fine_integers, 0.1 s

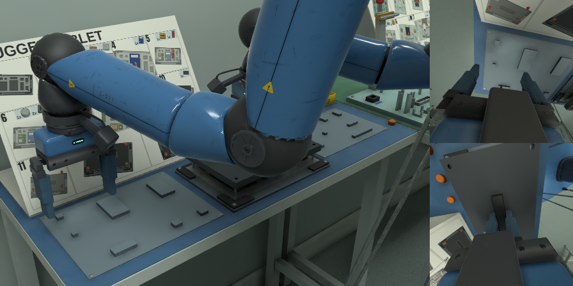R 425 -6 63, 0 -1 -100, -100 0 0, 21. L 457 349 67, 0 0 -100, -1 -100 0, 94. Base. Camera -173 591 487, 69 -57 -45, -64 -77 0
42492,-568,6267,22187,-22224,127,2116,45690,34898,6679,-31392,81,10,9400,0,0,0

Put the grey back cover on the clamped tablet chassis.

42470,-530,5990,22194,-22225,131,0,45685,34903,6707,-31390,80,15,9400,-1,-4,2
